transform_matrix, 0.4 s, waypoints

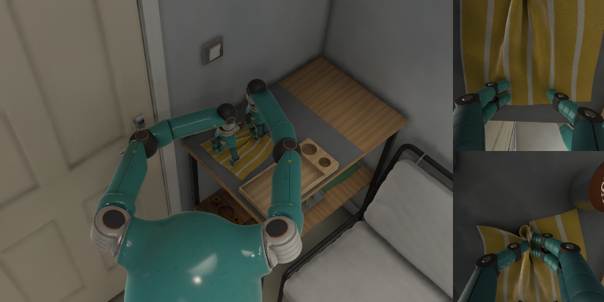R 670 -159 15, -3 -3 -100, -74 -68 4, 0, tips 0 -6 143, 12 9 145, -12 8 145. L 554 -53 18, 1 1 -100, -74 -68 -1, 57, tips 0 38 146, 12 -37 147, -12 -37 147. Base. Camera -665 -126 1604, 62 4 -79, 6 -100 1
right matrix: 0.677 -0.735 -0.032 0.670 -0.736 -0.677 -0.026 -0.159 -0.002 0.041 -0.999 0.015; gripper: 0.000; thumb: 0.000 -0.006 0.143; index: 0.012 0.009 0.145; middle: -0.012 0.008 0.145
left matrix: 0.676 -0.737 0.006 0.554 -0.737 -0.675 0.010 -0.053 -0.003 -0.011 -1.000 0.018; gripper: 0.057; thumb: 0.000 0.038 0.146; index: 0.012 -0.037 0.147; middle: -0.012 -0.037 0.147
base: 0.000 0.000 0.000

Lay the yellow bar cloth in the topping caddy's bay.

right matrix: 0.677 -0.735 -0.032 0.670 -0.736 -0.677 -0.026 -0.160 -0.002 0.041 -0.999 0.014; thumb: 0.000 -0.002 0.141; index: 0.012 0.004 0.143; middle: -0.012 0.003 0.143
left matrix: 0.676 -0.737 0.006 0.554 -0.737 -0.676 0.009 -0.052 -0.002 -0.011 -1.000 0.014; thumb: 0.000 0.037 0.146; index: 0.012 -0.036 0.147
